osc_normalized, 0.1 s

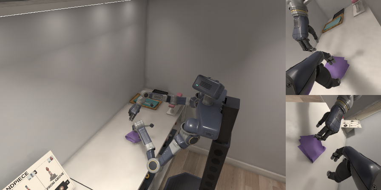R 616 -20 135, 34 0 -94, 2 100 1, 40, tips 15 19 124, 24 74 125, 6 74 125, -10 40 66, -21 39 60. L 498 93 81, 2 -3 -100, -53 85 -4, 54, tips 15 -12 125, 24 -81 125, 6 -81 125, -10 -40 66, -22 -39 59. Base. Camera -29 1184 1179, 36 -78 -51, -90 -43 2

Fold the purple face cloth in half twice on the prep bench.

[0.000, 0.000, 0.000, 0.000, 0.000, 0.000, 0.17, 0.000, 0.000, 0.000, 0.000, 0.000, 0.000, 0.000, 0.000, 0.000, 0.000, 0.000, 0.000, 0.000, 0.000, 0.000, -0.004, -0.060, -0.025, 0.026, 0.009, 0.022, -0.13, 0.000, 0.000, 0.000, 0.000, 0.000, 0.000, 0.000, 0.000, 0.000, 0.000, 0.000, 0.000, 0.000, 0.000, 0.000, 0.000, 0.000, 0.000]
